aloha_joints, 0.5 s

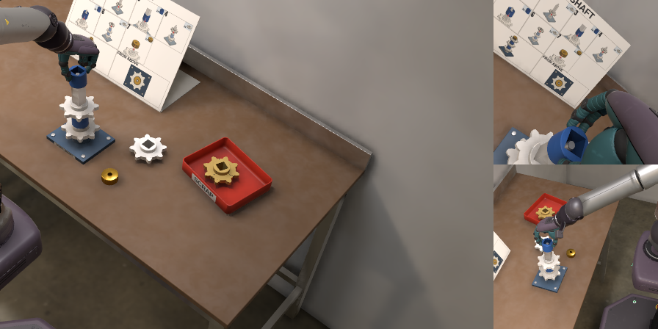R joints -41 10 -21 112 -25 26 44, 508 141 243, 1 0 -100, 100 -6 1, 36, tips 15 19 124, 24 70 125, 6 71 125, -10 43 56, -22 42 51. Torso joints 691. Camera -409 -765 1320, 63 28 -73, 54 -83 15
[-0.707, 0.174, -0.364, 1.954, -0.439, 0.457, 0.763, 0.38, 0.015, 0.019, 0.124, 0.024, 0.070, 0.125, 0.006, 0.071, 0.125, -0.010, 0.043, 0.056, -0.022, 0.042, 0.051, 0.691]

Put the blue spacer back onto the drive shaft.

[-0.715, 0.197, -0.373, 1.975, -0.459, 0.417, 0.794, 0.22, 0.017, 0.042, 0.119, 0.022, 0.058, 0.122, 0.006, 0.061, 0.122, -0.010, 0.043, 0.056, -0.021, 0.041, 0.051, 0.691]
